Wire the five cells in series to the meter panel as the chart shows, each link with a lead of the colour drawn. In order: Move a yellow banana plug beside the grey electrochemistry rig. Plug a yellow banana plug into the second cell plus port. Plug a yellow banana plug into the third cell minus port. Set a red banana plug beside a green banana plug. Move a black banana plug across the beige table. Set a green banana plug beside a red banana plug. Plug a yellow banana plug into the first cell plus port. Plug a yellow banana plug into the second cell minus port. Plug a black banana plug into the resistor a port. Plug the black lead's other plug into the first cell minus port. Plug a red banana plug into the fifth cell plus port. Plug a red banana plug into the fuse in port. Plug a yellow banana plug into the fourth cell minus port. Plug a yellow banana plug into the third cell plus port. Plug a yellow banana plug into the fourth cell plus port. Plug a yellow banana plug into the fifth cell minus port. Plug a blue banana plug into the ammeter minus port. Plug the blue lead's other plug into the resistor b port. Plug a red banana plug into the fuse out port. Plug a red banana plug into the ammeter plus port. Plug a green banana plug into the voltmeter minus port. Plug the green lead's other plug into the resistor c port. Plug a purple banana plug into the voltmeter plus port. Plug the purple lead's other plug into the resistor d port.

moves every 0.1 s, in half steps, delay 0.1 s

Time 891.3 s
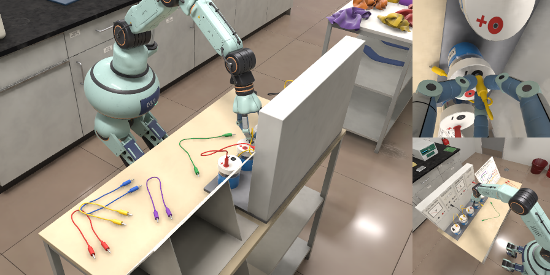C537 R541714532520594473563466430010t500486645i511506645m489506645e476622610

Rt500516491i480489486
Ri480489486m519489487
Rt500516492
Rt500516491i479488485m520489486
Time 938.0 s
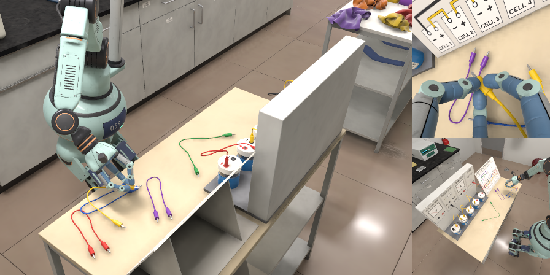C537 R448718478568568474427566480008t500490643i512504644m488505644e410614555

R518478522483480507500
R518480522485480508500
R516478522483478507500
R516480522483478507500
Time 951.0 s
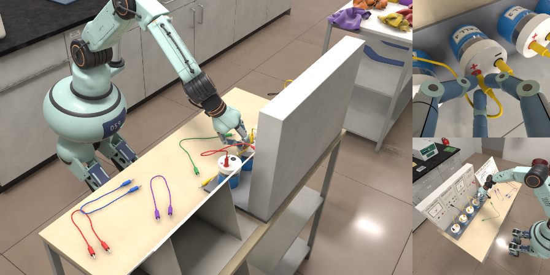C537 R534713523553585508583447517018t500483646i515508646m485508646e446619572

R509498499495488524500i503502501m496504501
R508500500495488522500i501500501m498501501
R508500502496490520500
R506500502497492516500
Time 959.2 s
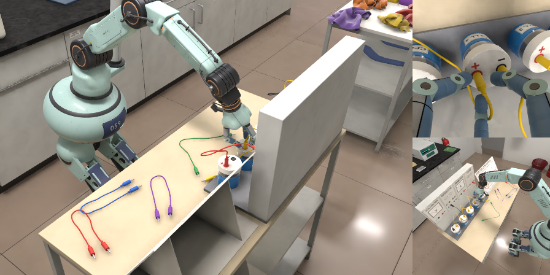C537 R534711523533594509590466528029t500478647i519511646m480511647e451623572

R454470499501516509500m501500500
R444486504502522513500m501499500
R461496505503516509500
R485498502
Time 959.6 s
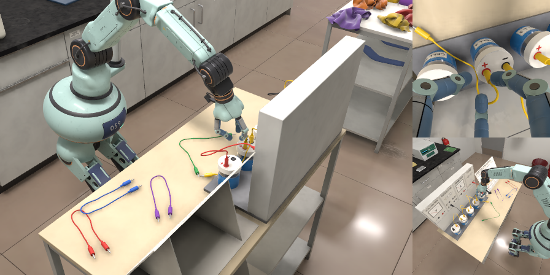C537 R524706523528596507594472517028t500478647i519511646m481511647e446617575

R498500499499500502500
hold
hold
R470504495502510507500
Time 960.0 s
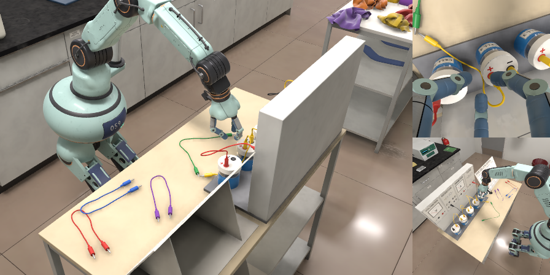C537 R523706523527596506595472516028t500478647i519511646m481511647e446617575

R439512488503522511500
R425528473502526513500
R425546458504524514500
R439558454504524514500
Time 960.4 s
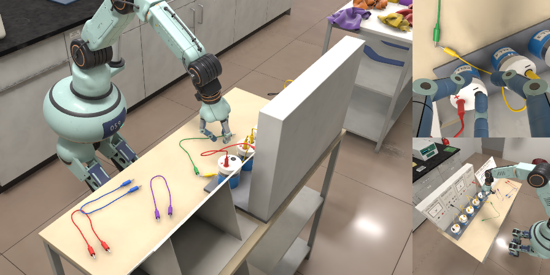C537 R511710519520598505598480501028t500478647i519511646m481511647e443615573

R457564462502522513500
R479568473501516511500
R498566480500510506500
R505556489501506504500
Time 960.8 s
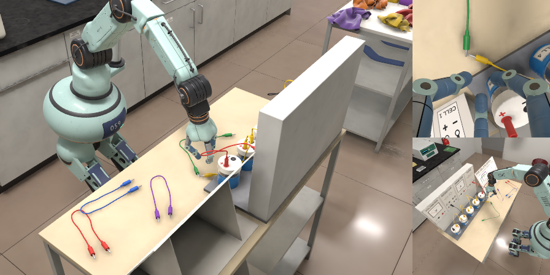C537 R503724512513599505598488487028t500478647i519511646m481511647e446622567

R506542494
R503520497
hold
R500500500
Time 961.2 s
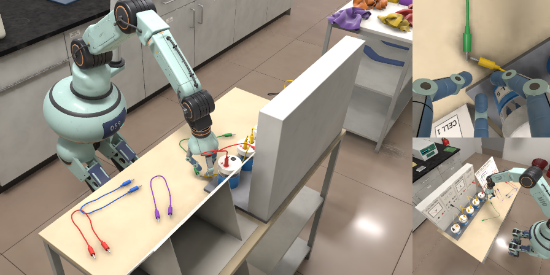C537 R504731510512599505598489485028t500478647i519511646m481511647e447626565

hold
R502500501500502500500
R501502504499504502500
R501506509499508502500
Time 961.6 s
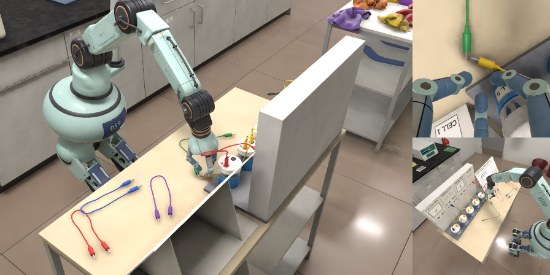C537 R504731510511599505598489484028t500478647i519511646m481511647e448626565

R504508514499514502500
R505510516499520504500
R507512519498524506500
R509514519498526506500
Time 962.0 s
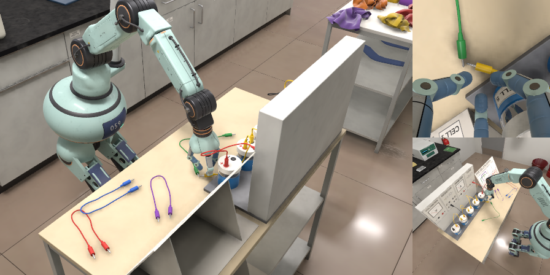C537 R505733513509600503596492472028t500478647i519511646m481511647e449625567

R508516515498526506500
R505518510498524506500
R503520505499516504500
R501522502499508502500
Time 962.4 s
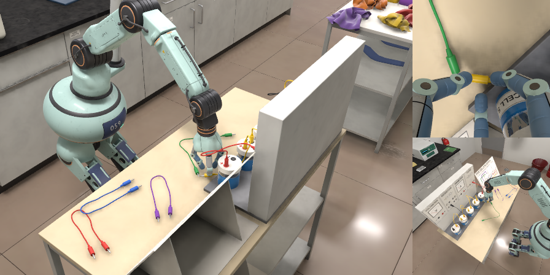C537 R506737516505600500589495455028t500478647i519511646m481511647e451627567

R499522502
R500520500
R500516500500500500500
R501512498
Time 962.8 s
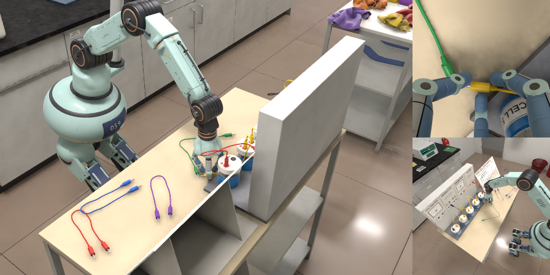C537 R506742516505600500588496454028t500478647i519511646m481511647e453629566

hold
hold
Rt500502499i498499499m504498498
Rt500506498i492496497m509495496
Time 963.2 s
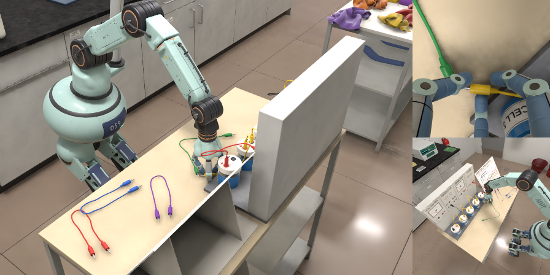C537 R506742516505600500588496453027t500479646i519511646m482510647e453629566

Rt500510496i488493494m513492493
R502504501i488493494m512493494
Rt500507497
Rt500504499i493498497m509496496
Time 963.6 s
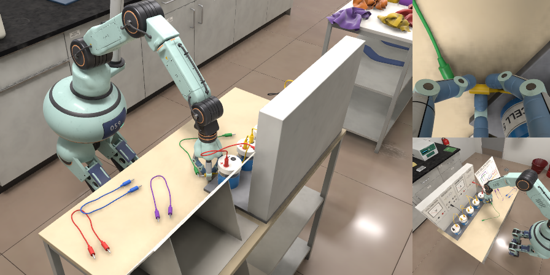C537 R506743516505600500588496453015t500484644i514506644m486507644e453630566

Ri492498497m511495495
Rt500504499i491498497
hold
Rt500504498
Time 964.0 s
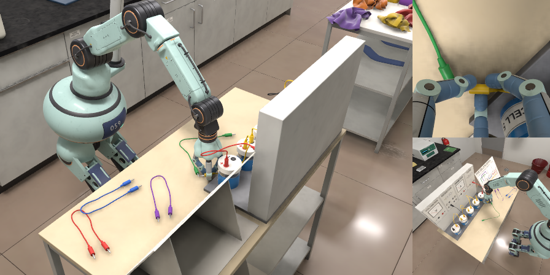C537 R506742516505600500588496453015t500485644i514506644m486507645e453630566

Ri490499496
hold
hold
Rm512494494
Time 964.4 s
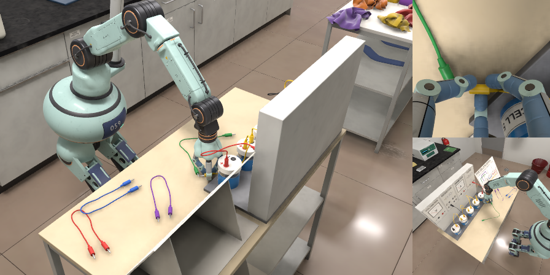C537 R506743516505600500588496454015t500485644i513507644m486507645e453630566

hold
hold
Rt500502499i495499498m506497497
Rt500501500i499500500m501500500
Rt500499500i501501500m499501500
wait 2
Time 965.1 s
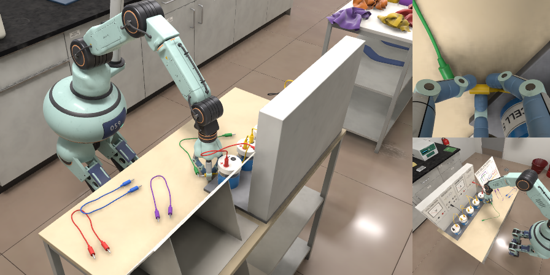C537 R506742516505600500588496454017t500484644i515508645m485508645e453629566

hold
hold
R498486499500506500500
R496472501500512500500t500499500m501499500
R495472503501518498500
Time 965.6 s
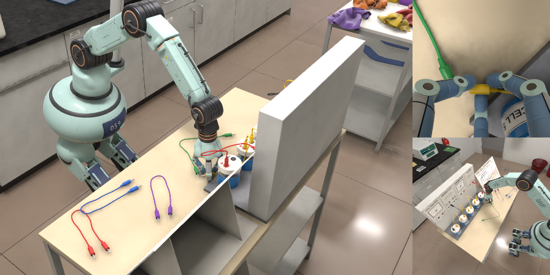C537 R506741516505600500587496451018t500484644i515508645m484509645e452628567

R494484505499524496500
R494490505500530494500
R494490505500534494500
R494490505499534491500t500501500
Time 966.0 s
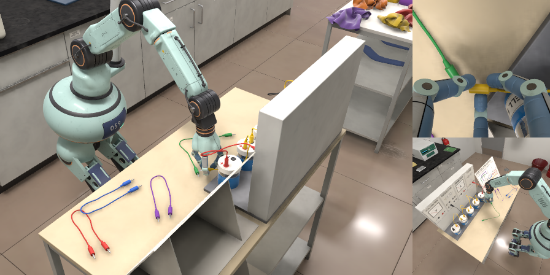C537 R505737517508600498576493435018t500483644i515508645m485508645e449624569

R492494506499534491500
R492494506500534494500
R493496504500534494500i499500500m502499499
R495498503499534491500
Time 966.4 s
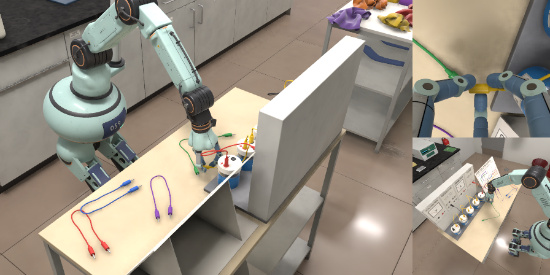C537 R503736518513599495556489418018t500484644i515508645m485508645e447620571

R495498503500532492500
R497498503500532494500
R497498503498534493500
R497498503498534493500m502500499
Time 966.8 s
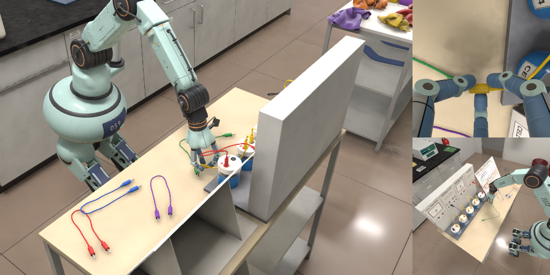C537 R503735519517598491533485407018t500484644i515508645m485508645e446618573

R498498501500534494500
R498500501500532494500
R499500502499534491500i498500499
R501500502502534494500
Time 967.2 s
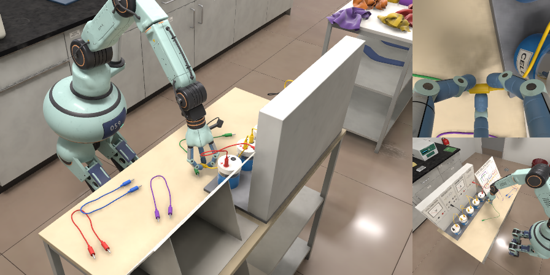C537 R502735519519597485508484402017t500484644i515508645m485508645e445616575

R501500502504534499500m501499499
R502500501504534501500
R502500499504534499500
R502500499506534500500
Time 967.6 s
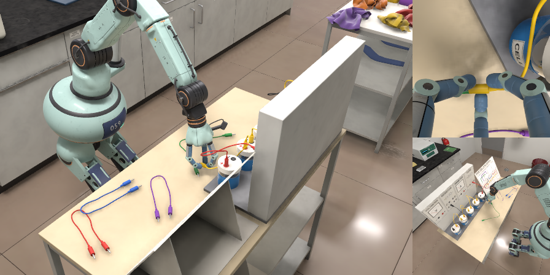C537 R502735519516597483482486403017t500484644i515507644m485508644e446616575

R505500497506534500500
R507500498504534499500
R505502497504534499500
R505502497504534499500m502499500
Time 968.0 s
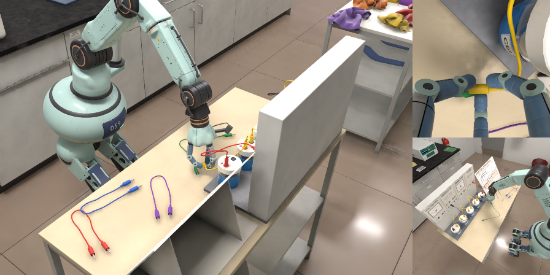C537 R503735519512598484458490410017t500484644i515507644m485508644e447618574

R507502498506534500500
R507500498506534500500
R507498496504534499500
R507500496504534501500
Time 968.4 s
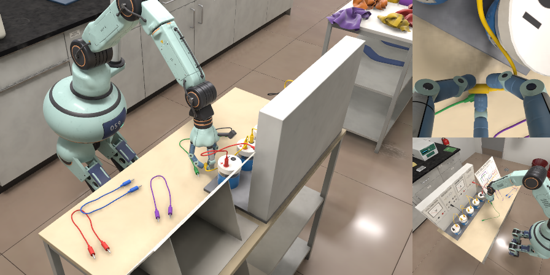C537 R505735518508599485436494424017t500484644i515507644m485508645e449620574

R507500496504534499500
R509500497504530499500
R507500496504528499500
R507502496504522501500i498501500
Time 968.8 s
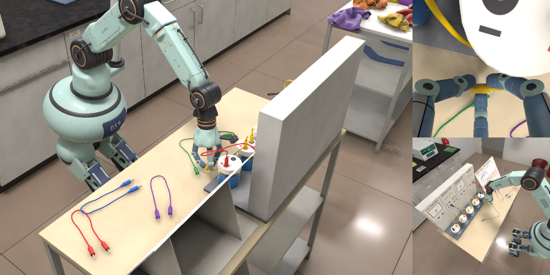C537 R506735517505599487419496441017t500484644i515507644m485508645e451622573

R504502495502514501500m502500499
R503500497
R500500500500502500500
hold
